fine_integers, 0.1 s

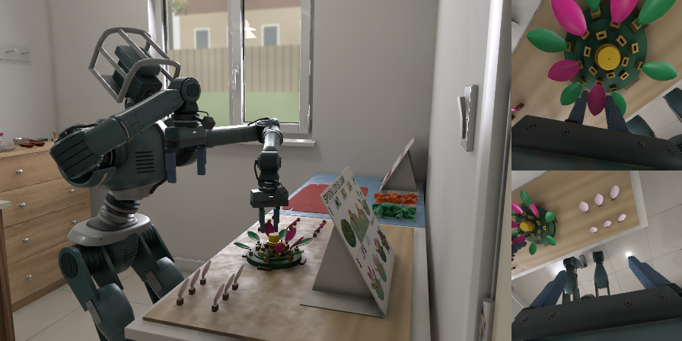R 377 -178 295, 0 0 -100, 0 -100 0, 110. L 455 123 83, -1 1 -100, -77 -64 0, 31. Base. Camera 1065 -1068 496, -48 86 -17, 88 48 0
37666,-17769,29528,-31415,3,0,11000,45513,12263,8312,-28419,13263,133,3101,0,0,0

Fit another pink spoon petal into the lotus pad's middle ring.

37666,-17770,29526,-31415,2,1,11000,45512,12264,7712,-28423,13262,121,2623,-9,5,0
